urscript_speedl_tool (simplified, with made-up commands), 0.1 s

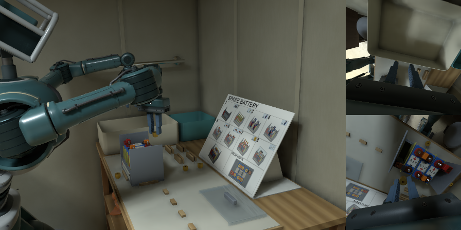R -78 321 1111, 0 100 0, -86 0 50, 20. L -207 289 1458, 0 100 -1, 94 0 34, 28. Base. Camera 1289, -1 23 97, 100 5 0

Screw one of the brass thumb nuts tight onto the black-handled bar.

right: speedl(in_tool([0.011, 0.035, 0.069, 0.04, -0.04, -0.33]), a=5)
right: rq_move(255)
left: speedl(in_tool([0.000, 0.000, 0.000, 0.00, 0.00, 0.00]), a=5)
left: rq_move(191)
set_base([0.000, 0.000, 0.00])
